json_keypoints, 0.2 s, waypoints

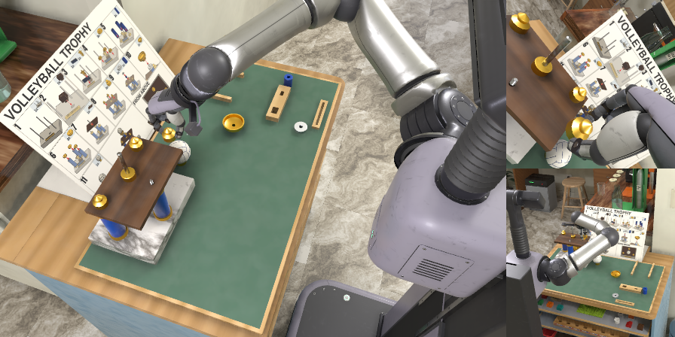R 544 -73 216, 0 -1 -100, 100 5 0, 12, tips 13 22 105, 12 56 105, 5 37 54, -8 35 48. Base. Camera 207 372 866, 19 -53 -83, -94 -33 -1
{"arm": {"points": [544.1, -72.3, 335.7, 528.1, -73.9, 215.7, 559.8, -72.4, 215.7], "thumb": [12.9, 22.4, 104.7], "index": [12.4, 56.1, 105.2], "middle": [5.4, 37.3, 54.1], "ring": [-8.3, 35.3, 48.5]}, "base": [0.0, 0.0, 0.000]}

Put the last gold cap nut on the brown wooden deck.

{"arm": {"points": [539.6, -37.8, 337.0, 529.8, -40.7, 217.0, 549.3, -36.3, 217.0], "thumb": [13.5, 28.4, 103.5], "index": [13.2, 50.6, 104.1], "middle": [5.4, 37.5, 54.0], "ring": [-8.3, 36.2, 47.6]}, "base": [0.1, 0.0, 0.000]}
